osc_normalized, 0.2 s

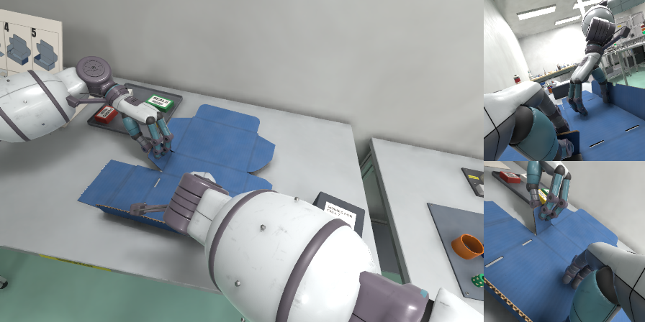R 730 -15 23, 0 0 -100, 91 41 0, 71, tips 21 12 153, 30 104 154, 6 104 154. L 809 173 58, -18 -49 -86, -21 87 -45, 0, tips 22 -46 152, 29 -63 153, 5 -65 154. Base. Camera 454 -207 599, 63 23 -74, 46 -88 13

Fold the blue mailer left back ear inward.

[0.001, -0.002, -0.004, 0.005, -0.008, -0.001, -0.21, 0.000, 0.000, 0.000, 0.000, 0.000, 0.000, 0.000, 0.000, 0.000, 0.000, 0.000, 0.000, 0.000, 0.000, 0.000, 1.00, -0.006, 0.003, 0.003, 0.000, 0.006, -0.004, 0.000, 0.000, 0.000, 0.000, 0.000, 0.000]
